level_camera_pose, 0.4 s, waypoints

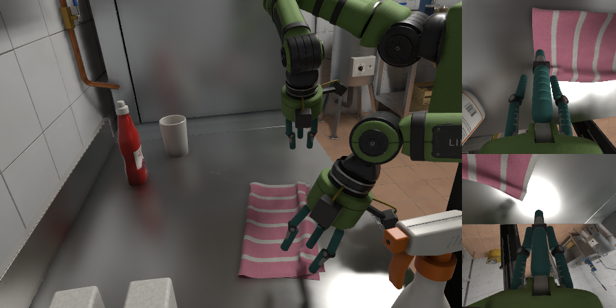R 137 351 721, 7 94 34, -81 -14 57, 31. L 94 419 437, -40 91 5, -35 -20 91, 51. Camera 476, -3 46 89, 100 7 0
R534588430507594534419486557031 L523605359460591505465480591051

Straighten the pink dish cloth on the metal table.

R523590427511598518446491584030 L524605360
